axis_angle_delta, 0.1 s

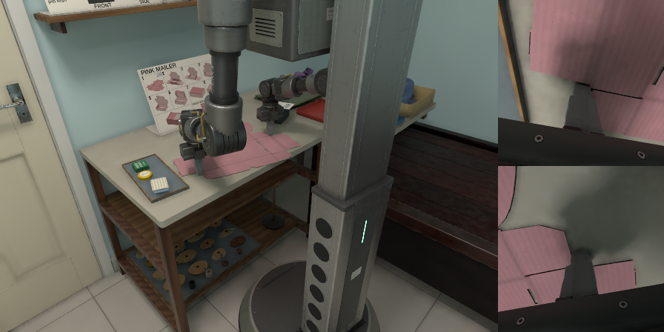R 486 -205 12, 0 0 -100, -21 -98 0, 0. L 400 208 12, 1 0 -100, -21 -98 0, 0. Base. Camera -576 684 676, 69 -50 -52, -60 -80 -3

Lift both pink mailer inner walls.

right position: 0.3 0.1 0.1; rotation: 0.00 0.01 1.00 1.0
left position: -0.4 -0.3 0.1; rotation: 0.00 0.00 1.00 1.5; gripper: 0.0
base: 0.0 0.0 0.0
